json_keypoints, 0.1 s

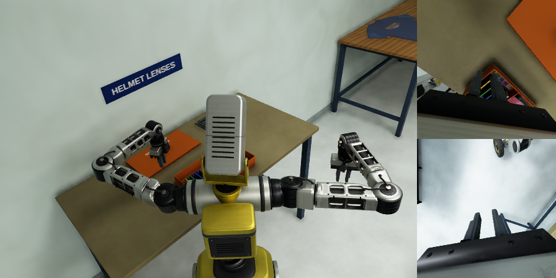R 272 -481 161, 0 0 -100, 22 98 0, 25. L 422 325 182, 0 0 -100, 97 -26 0, 20. Base. Camera -759 -56 1215, 79 10 -61, 3 -99 -11
{"right": {"points": [271.6, -480.8, 281.4, 266.7, -502.8, 161.4, 276.7, -458.7, 161.4]}, "left": {"points": [422.8, 324.6, 302.4, 441.7, 319.6, 182.3, 403.1, 329.9, 182.5]}, "base": [0.0, 0.0, 0.000]}

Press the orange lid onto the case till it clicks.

{"right": {"points": [271.6, -480.8, 281.4, 266.5, -502.8, 161.4, 276.5, -458.8, 161.4]}, "left": {"points": [421.9, 325.4, 302.4, 441.0, 320.4, 182.4, 402.4, 330.6, 182.4]}, "base": [-4.2, 0.0, -0.078]}
